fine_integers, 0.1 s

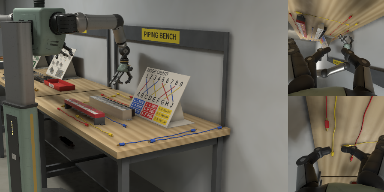R 634 -129 99, -3 0 -100, -99 13 3, 23, tips 0 -21 129, 23 103 129, 0 20 130, -23 103 129. L 434 224 296, 13 -78 -61, 99 16 0, 28, tips 0 24 145, 23 -101 130, 0 -22 147, -23 -101 130. Base. Camera -1370 -2075 608, 74 65 -21, 66 -75 0
63374,-12879,9895,20511,-23493,-329,2330,0,-2125,12913,2303,10274,12893,0,1975,13042,-2303,10274,12893,43372,22361,29563,15157,17859,-7400,2785,0,2353,14455,2303,-10142,13030,0,-2202,14654,-2303,-10143,13029,0,0,0

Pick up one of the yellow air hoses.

64143,-13303,7099,20585,-23528,-242,2354,0,-2130,12908,2303,10306,12940,0,1987,13083,-2303,10306,12940,43361,22354,29570,15159,17855,-7406,2856,0,2420,14463,2303,-10311,12868,0,-2238,14674,-2303,-10312,12868,-4,-6,-2
